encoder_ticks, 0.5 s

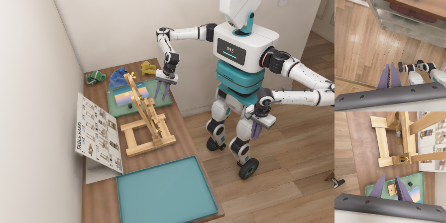R joints 91 41 -89 110 67 -88 14, 528 -184 131, 40 -10 -91, 74 -56 38, 37. L joints 86 86 -83 127 91 -92 45, 331 366 109, 0 0 -100, 6 -100 0, 6. Torso joints 384. Base. Camera 1069 767 1042, -38 -62 -69, -80 59 -9
3080,2515,1032,3294,2809,1047,2207,37,3021,3024,1099,3495,3084,1002,2554,6,384,0,0,2048

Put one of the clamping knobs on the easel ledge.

3083,2564,1040,3200,2924,1063,1846,37,3021,3024,1099,3495,3083,1002,2555,8,384,0,0,2048
